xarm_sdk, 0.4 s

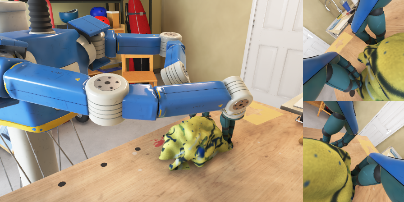R 665 113 16, 0 0 -100, 5 100 0, 0, tips 16 42 126, 22 50 126, 5 48 126. L 560 161 15, -2 -2 -100, -64 -77 3, 7, tips 15 -36 125, 21 -57 126, 4 -57 126. Camera 694 -591 433, -36 84 -40, 92 39 1
right.set_servo_cartesian([664.8, 112.8, 15.7, 180.0, 0.0, 177.0])
right.set_gripper_position(0)
right.move_thumb(15.5, 41.6, 125.8)
right.move_index(22.2, 50.3, 125.7)
right.move_middle(4.5, 48.1, 126.1)
left.set_servo_cartesian([559.8, 160.9, 15.1, 178.4, 0.0, -40.1])
left.set_gripper_position(59)
left.move_thumb(15.1, -35.7, 124.8)
left.move_index(21.3, -57.4, 125.5)
left.move_middle(4.0, -57.3, 125.5)

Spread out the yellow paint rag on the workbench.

right.set_servo_cartesian([665.1, 113.1, 13.5, 180.0, -0.1, 177.0])
right.move_thumb(18.9, 79.6, 107.8)
right.move_index(17.6, 26.0, 114.0)
right.move_middle(5.0, 36.4, 119.4)
left.set_servo_cartesian([559.4, 161.1, 12.2, 178.1, 0.2, -40.2])
left.set_gripper_position(2)
left.move_thumb(15.2, -45.2, 124.4)
left.move_index(21.4, -47.9, 124.7)
left.move_middle(4.0, -48.4, 125.1)
